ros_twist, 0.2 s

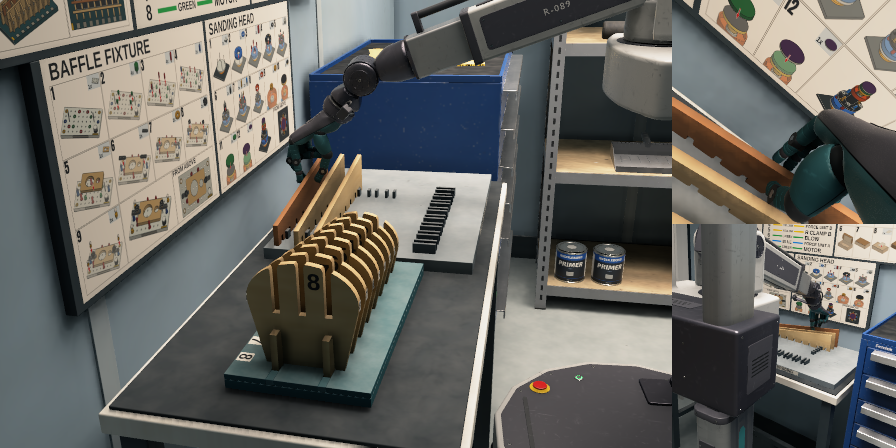R 696 -20 89, 0 0 -100, 99 -11 0, 20, tips 15 30 122, 23 66 123, 6 65 123, -9 31 78, -19 32 70. Base. Camera 418 1342 518, 15 -92 -36, -99 -15 -4

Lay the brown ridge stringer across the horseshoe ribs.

twist: {linear: {x: 0.000, y: 0.000, z: 0.000}, angular: {x: 0.00, y: 0.00, z: 0.00}}
gripper: {position: 0.018}
thumb: {thumb_x: 0.002, thumb_y: 0.006, thumb_z: -0.004}
index: {index_x: 0.000, index_y: -0.015, index_z: -0.003}
middle: {middle_x: 0.000, middle_y: -0.010, middle_z: 0.000}
ring: {ring_x: 0.000, ring_y: 0.000, ring_z: 0.000}
little: {little_x: 0.000, little_y: 0.000, little_z: 0.000}
cmd_vel: {linear: {x: 0.000, y: 0.000}, angular: {z: 0.00}}
